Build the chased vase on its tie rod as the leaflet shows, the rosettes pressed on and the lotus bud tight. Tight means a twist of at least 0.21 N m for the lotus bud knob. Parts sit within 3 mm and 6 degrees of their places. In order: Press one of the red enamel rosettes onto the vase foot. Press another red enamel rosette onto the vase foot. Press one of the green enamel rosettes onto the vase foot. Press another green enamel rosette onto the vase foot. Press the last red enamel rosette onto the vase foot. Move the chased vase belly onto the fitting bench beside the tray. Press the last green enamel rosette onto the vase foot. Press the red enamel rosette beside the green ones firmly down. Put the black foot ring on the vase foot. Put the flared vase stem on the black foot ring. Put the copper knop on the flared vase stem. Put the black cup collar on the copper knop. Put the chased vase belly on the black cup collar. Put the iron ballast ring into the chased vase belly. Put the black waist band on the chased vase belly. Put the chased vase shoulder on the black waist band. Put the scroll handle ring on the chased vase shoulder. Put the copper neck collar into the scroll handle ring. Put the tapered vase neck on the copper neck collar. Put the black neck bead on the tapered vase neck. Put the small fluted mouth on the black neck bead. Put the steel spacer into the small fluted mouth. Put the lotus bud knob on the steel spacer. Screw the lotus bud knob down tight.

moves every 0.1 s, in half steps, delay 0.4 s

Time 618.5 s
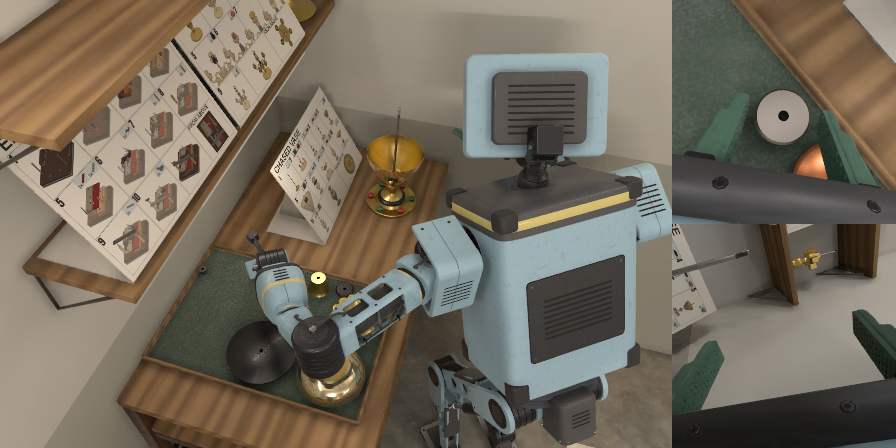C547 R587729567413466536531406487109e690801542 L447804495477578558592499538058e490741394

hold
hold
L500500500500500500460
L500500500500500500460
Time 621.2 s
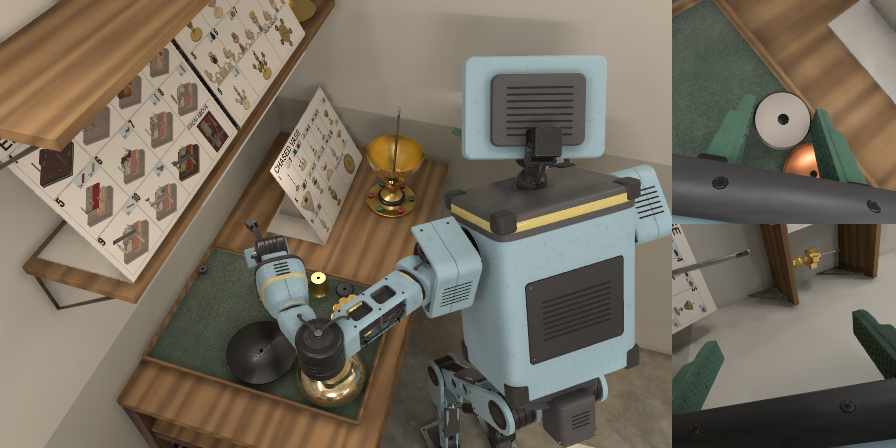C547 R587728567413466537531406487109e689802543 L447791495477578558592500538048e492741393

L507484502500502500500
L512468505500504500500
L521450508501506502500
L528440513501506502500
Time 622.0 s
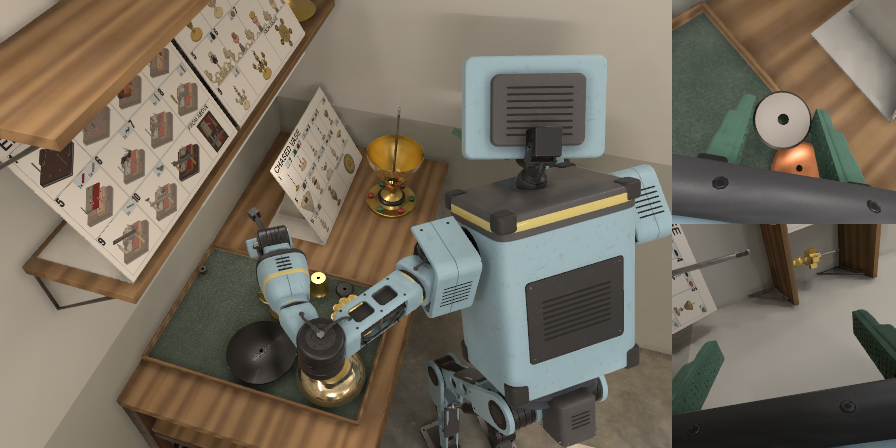C547 R587728567413466537531406487109e689802543 L451781497479578559594500534048e492740392

L552430534500510500500
L553434539500510500500e470500542
L557438543503510500500
L561440545503508500500
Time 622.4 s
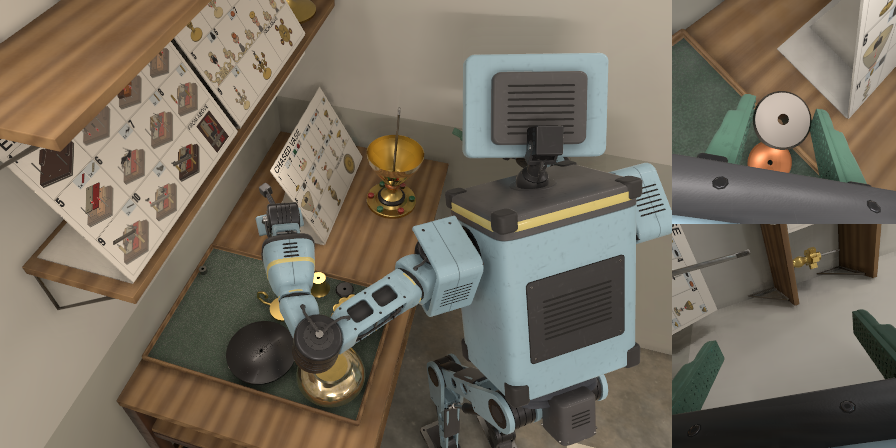C547 R587729567413466537531406487109e690801542 L461765503483578560596500527048e488740396

L564442548500508500500
L565446549500510500500
L566448551500510500500
L568448550500510500500
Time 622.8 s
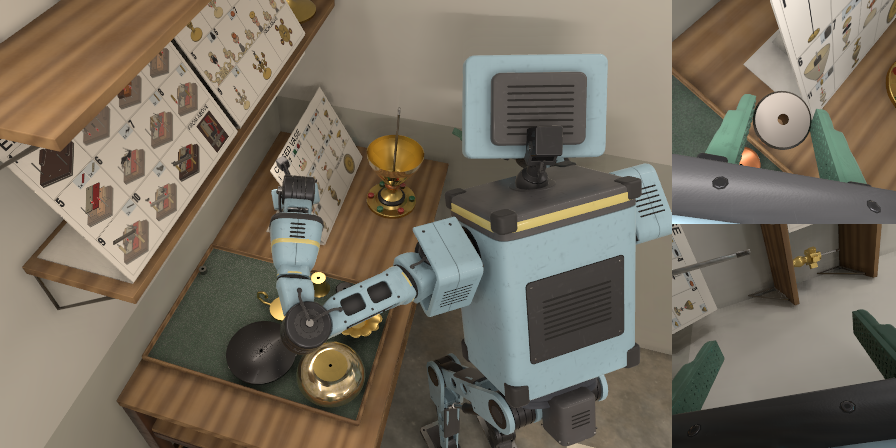C547 R587728567413466537531406487109e690801542 L474751512487578561598500521048e482739407

L566448548503510500500
L564446545503510500500
L564442542500508500500e490472589
L567440540500508500500
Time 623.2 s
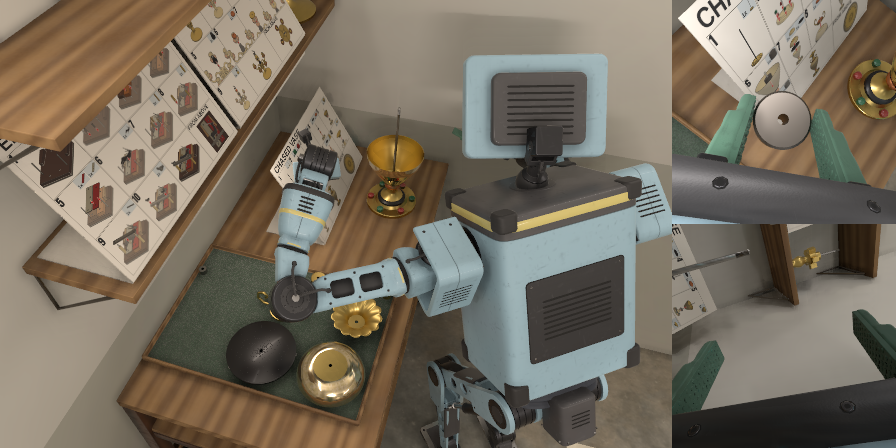C547 R587729567413466537531406487109e690801542 L488740523492579561599500514048e474736425

L568436538501508502500
L571438539502508499500
L571440541502508499500
L570446543501510502500
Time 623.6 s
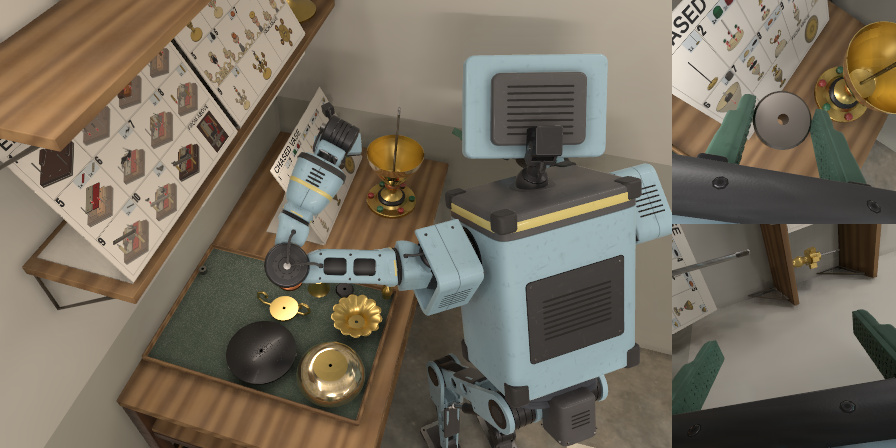C547 R587729567413466537531406487109e690801542 L502728532495579562600500507048e472730445

L569454546501510502500
L568462547502508499500
L563474551502506499500e533466564
L559488558
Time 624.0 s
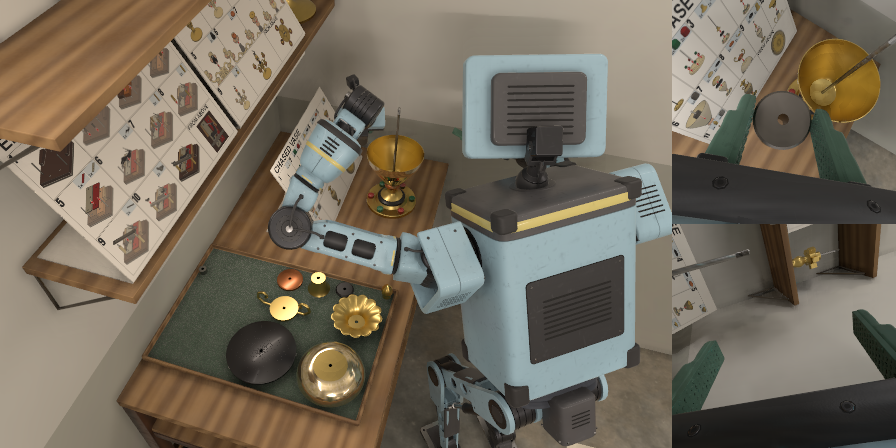C547 R587729567413466537531406487109e690801542 L517716541499579562600500501048e475721465

L557498567
L555502574500498500500
L547504568500496500500
L536506556
